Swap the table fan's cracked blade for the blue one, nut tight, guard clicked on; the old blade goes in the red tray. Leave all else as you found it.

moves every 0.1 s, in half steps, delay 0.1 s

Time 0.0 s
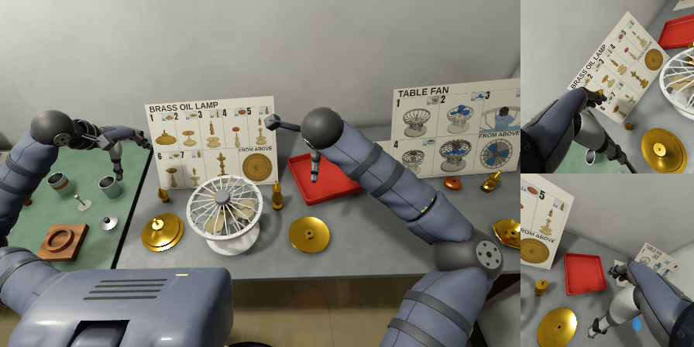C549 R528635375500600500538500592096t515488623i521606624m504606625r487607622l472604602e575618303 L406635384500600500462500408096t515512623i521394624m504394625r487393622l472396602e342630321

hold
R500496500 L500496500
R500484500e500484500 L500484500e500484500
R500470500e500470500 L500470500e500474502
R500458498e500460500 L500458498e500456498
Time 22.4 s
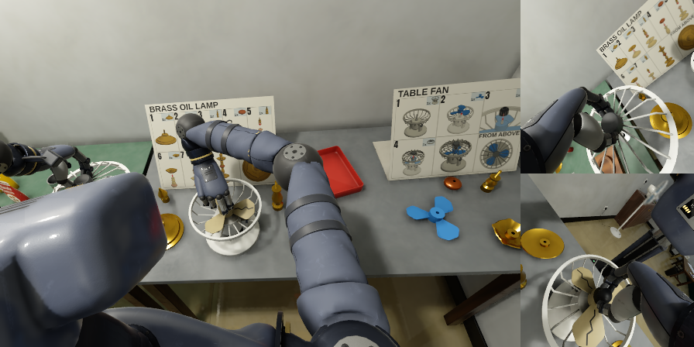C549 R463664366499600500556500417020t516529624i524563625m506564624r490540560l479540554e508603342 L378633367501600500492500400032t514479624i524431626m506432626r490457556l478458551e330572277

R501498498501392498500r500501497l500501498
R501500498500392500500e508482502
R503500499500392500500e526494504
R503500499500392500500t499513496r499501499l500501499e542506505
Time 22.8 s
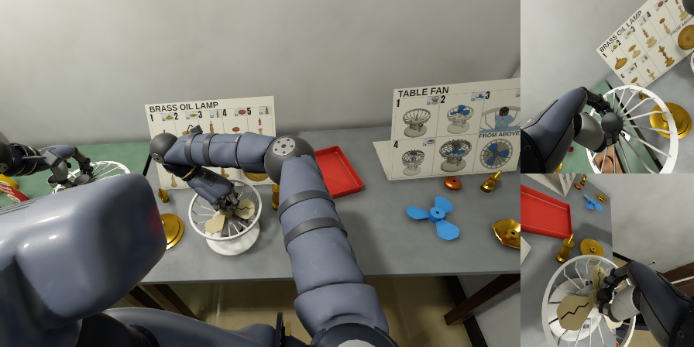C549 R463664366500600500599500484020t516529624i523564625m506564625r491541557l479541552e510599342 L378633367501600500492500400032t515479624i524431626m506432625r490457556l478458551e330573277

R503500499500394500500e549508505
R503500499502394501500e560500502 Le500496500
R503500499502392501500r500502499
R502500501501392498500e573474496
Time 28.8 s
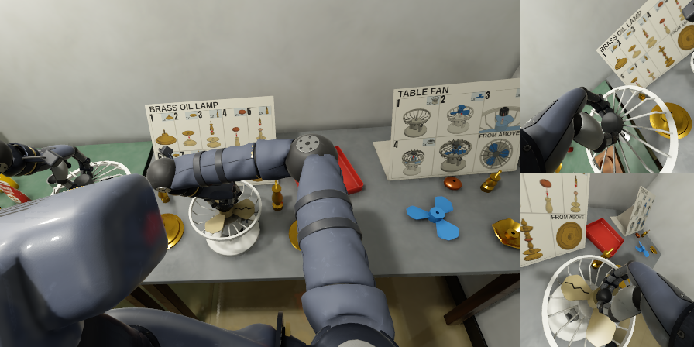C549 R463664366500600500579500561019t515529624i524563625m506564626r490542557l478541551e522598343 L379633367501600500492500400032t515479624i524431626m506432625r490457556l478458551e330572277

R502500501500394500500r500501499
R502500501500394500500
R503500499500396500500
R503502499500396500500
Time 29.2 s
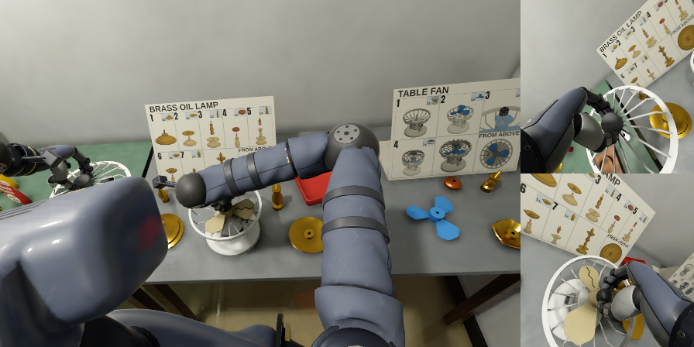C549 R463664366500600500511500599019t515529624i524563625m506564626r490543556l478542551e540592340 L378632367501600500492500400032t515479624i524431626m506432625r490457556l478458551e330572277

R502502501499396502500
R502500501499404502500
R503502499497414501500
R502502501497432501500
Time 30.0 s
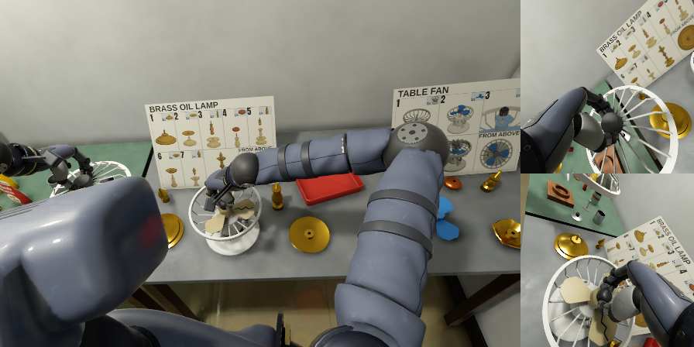C549 R463663366500600500422500563019t515529624i524563625m506564626r490543556l478542551e556588333 L378632367501600500492500400032t515479624i524431626m506432625r490457556l478458551e330572277

Rt499512497i499495499m500492497
Rt500508498i500497499m500495498
R502500501500498500500t500501500i500499500m500499500
Rt500499500i500502500m500501500
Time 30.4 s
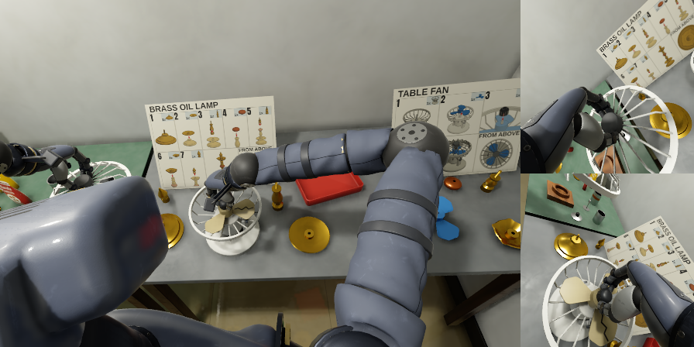C549 R463664366500600500422500563020t514529624i524563625m507564626r490543556l478542551e556588333 L379632367501600500492500400032t515479624i524431626m506432625r490457556l478458551e330572277

R502500501498502499500t500497500i500503500m500502500
R502500501498506499500t500497500i500504500m500503500
R500500500500512500500t500494500i500506500m500507500r500499501l500499501
R498500499500528500500i500506500m500507499r500497503e501526504
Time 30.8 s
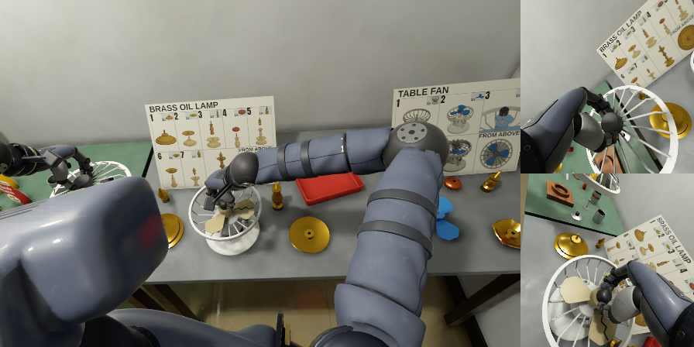C549 R463664366500600500423500564026t514526624i524566625m507567626r490543556l478542551e555587333 L378633367501600500492500400032t515479624i524431626m506432625r490457556l478458551e330572277

R498498499500560500500m500504499r500498506l500499504e486542512
R502500501500586500500i500502500
R499498502502598501500t501499500r500500503l501499506
R497498501503602499500r500500502l501499504
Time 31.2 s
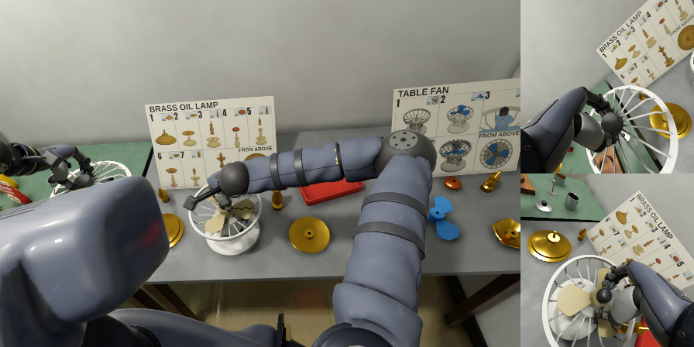C549 R463664366500600499465501593036t514521624i524572625m507573625r490540562l478540555e549595337 L379632367500600500492500400032t515479624i524431626m506432625r490457556l478458551e330572277

R498500499501604498500r500500502l501499504
R499500497501604498500r500500502e407508523
R500500500501604498500r500500502
R500498500501602498500r500500502e413498510
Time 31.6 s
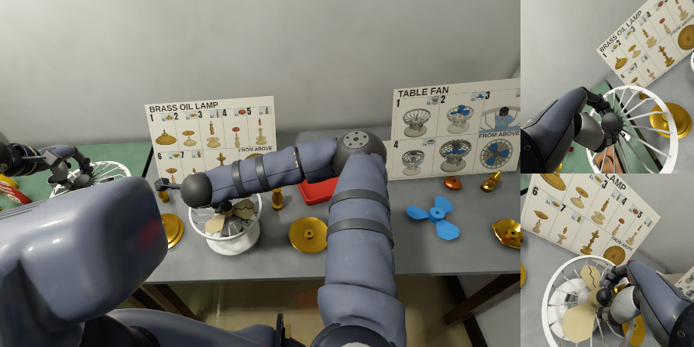C549 R463664366499600500541500591037t515521624i524572625m507573625r490540564l479539559e530598342 L379633367501600500492500400032t515479624i524431626m506432625r490457556l478458551e330572277

R501500498499602497500e417496505
R500498500499604497500
R498500499498604499500
R500500500500602500500e448510498
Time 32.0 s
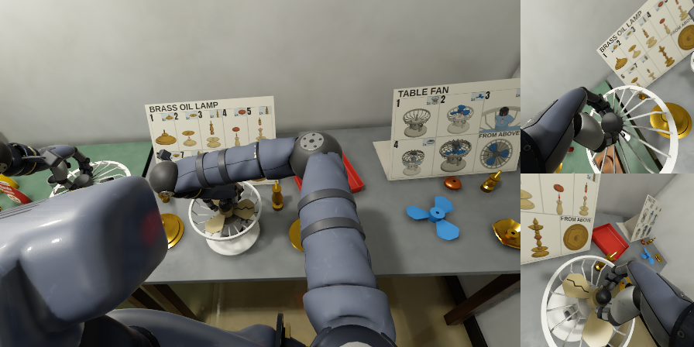C549 R463663366500600500594500535037t515521624i524572625m507573625r490540566l479539560e514601343 L378632367500600500492500400032t515479624i524431626m506432625r490457556l478458551e330572277

R502500501500600500500e455488496 Le500500500
R500498500500600500500e466488496 Le500502500
R499500497500602500500e477504499
R500500500500602500500
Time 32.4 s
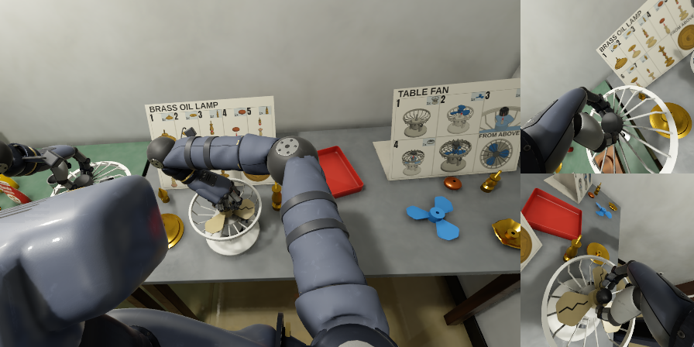C549 R463664366500600500595500468037t515521624i524572625m507573625r490540566l479539560e508600342 L378633367500600500492500400032t515479624i524431626m506432625r490457556l478458551e330572277

R502500501500602500500
R504500501500602500500
R504500501500602500500
R503500499500590500500t500505500i500495500m500495500
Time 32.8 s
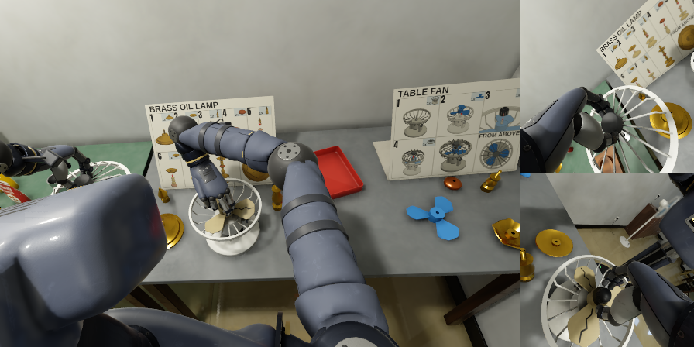C549 R463664366500600500536500407037t515521624i524572625m507573625r490540566l479539560e512605342 L378633367501600500492500400032t515479624i524431626m506432625r490457556l478458551e330572277

R501500498500558500500t500511500i500489500m500488500
R500500500499528502500t500511500i500489500m500488500
R500500500501514503500t500502500i500499500m499500500
Rt501504498i499500499m499499498r500500499l500500499
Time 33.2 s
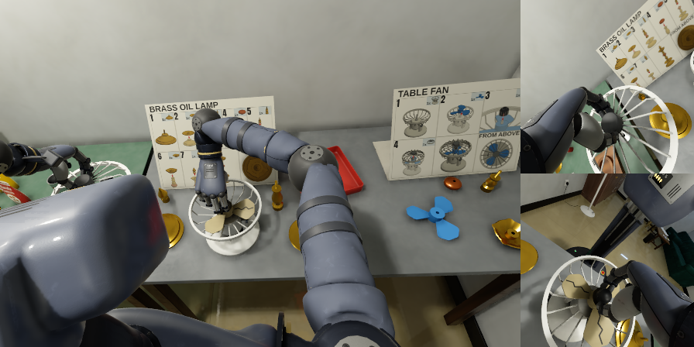C549 R463663366500600499498499400021t515528625i524564626m507565626r490540566l479539560e519606343 L379632367501600500492500400032t515479624i524431626m506432625r490457556l478458551e330572277

R500500500500496500500t501509497i499497498m499496497r500500497l500500497
R500500500500478500500l501500497
R500498500500442500500m500496499r500500497l501501497
R501498498500410500500i499496499r500500497l501501497
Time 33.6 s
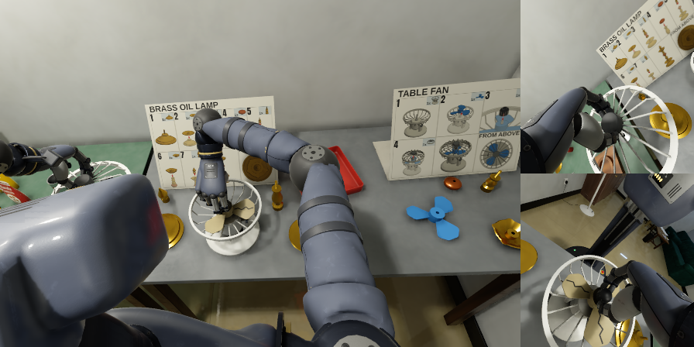C549 R463664366499600500509500400021t515529624i524564625m506565624r490540563l479539557e515606342 L379633367501600500492500400032t515479624i524431626m506432625r490457556l478458551e330572277

R501498498501396498500t500508498r500500497
R500498500503394499500t500510498i499495499m500496499r500500497l500500498
R500498500500394500500t500511497m500495498r500501497l500500498e478464497
R501500498500394500500t500511497i499494499l500500498e496472501
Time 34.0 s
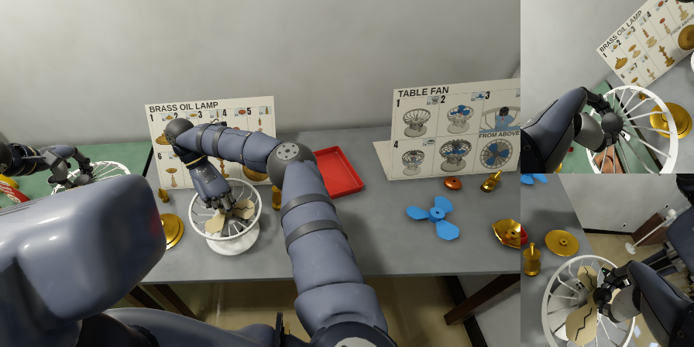C549 R463664366500600500576500436020t516529624i523564625m506565625r490540559l479540554e507600342 L378633367501600500492500400032t515479624i524431626m506432625r490457556l478458551e330572277

R503500499500394500500t500512497i499493499m500493498r500501498l500501498e520488502
R502500501500394500500e532496504
R500500500500396500500m500494498r500501499l500501499e541504504
R500500500500396500500e551502504
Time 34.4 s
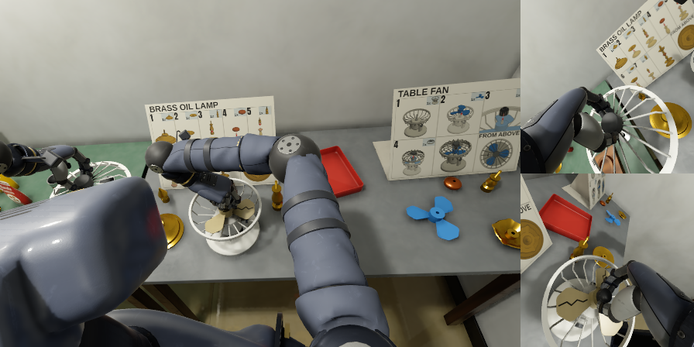C549 R463663366500600500599500511020t516529624i523563625m506564625r490541557l479541552e513599343 L378633367501600500492500400032t515479624i524431626m506432625r490457556l478458551e330572277

R500500500500396500500e554468500
R500500500500396500500t499513496i500495498r499501499l500501500
R500500500500394500500
R503500499500394500500
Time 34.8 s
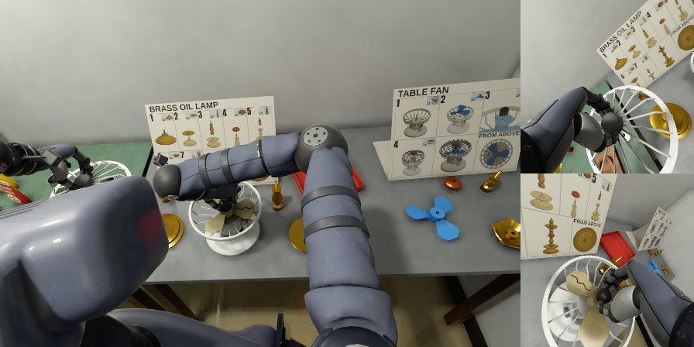C549 R463663366500600500561500579019t515529624i524563625m506564625r490542556l478542551e526592342 L378632367501600500492500400032t515479624i524431626m506432625r490457556l478458551e330572277

R502500501500396500500
R502500501500396500500
R502500501499396502500 Li497521493m500517492
R502500501499398502500
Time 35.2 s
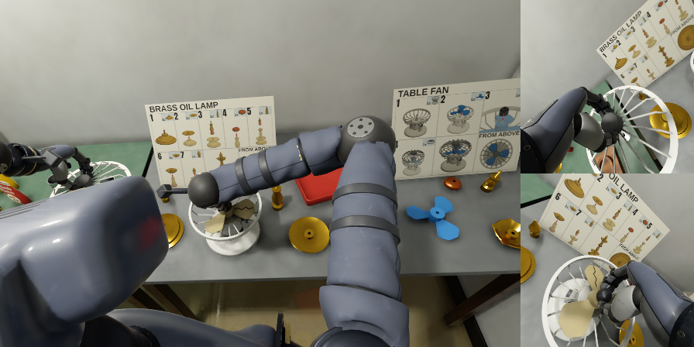C549 R463663366501600500495500600019t515529624i524563625m506564625r490542556l478542551e541588339 L379633367501600500492500400032t515479624i524431626m506432625r490457556l478458551e330572277

R502500501499408502500
R502502501498416499500
R502500501499440502500t501512497r500501500
R501500503499476502500
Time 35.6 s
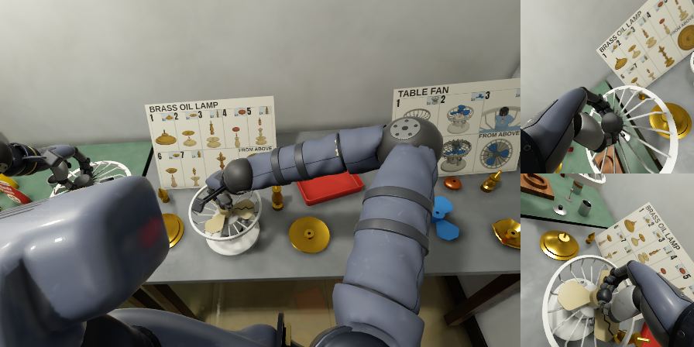C549 R463663366501600501426500567019t515530624i524564625m506565625r490542556l478542551e554584333 L379632367501600500492500400032t515479624i523432626m506432625r490457556l478458551e330572277

hold
hold
hold
hold
hold
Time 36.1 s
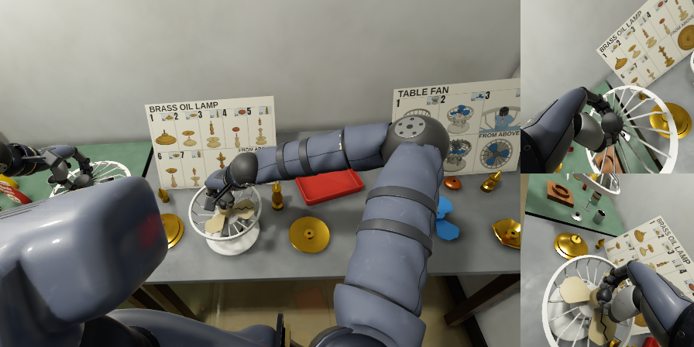C549 R463663366500600500423500563019t515529624i524564625m506564625r490543556l478542551e554584333 L379632367501600500492500400032t515479624i523432626m506432625r490457556l478458551e330572277

hold
R501500503500498500500t500508498i499496499m500495499
R501500503500496500500t500502500i500499500m500499500
R501500503500500500500t500499500i500501500m500501500
R501500503500506500500t500498500i500502500m500503500
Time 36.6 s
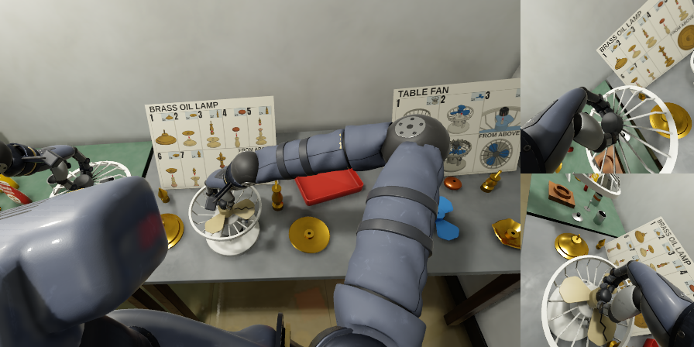C549 R463663366500600500422500563022t516528624i525564625m506565625r490543556l478542551e554584333 L378632367501600500492500400032t515479624i523432626m506432625r490457556l478458551e330572277

R500500500500510500500t499497500i500504500m500504500
R500500500500520500500t499496500i500505500m500505500
R501500498500550500500t500495500i500506500m500505500r500500503l500500503e495538509
R499500497500580500500t500496500i499504500r500498506l501498505
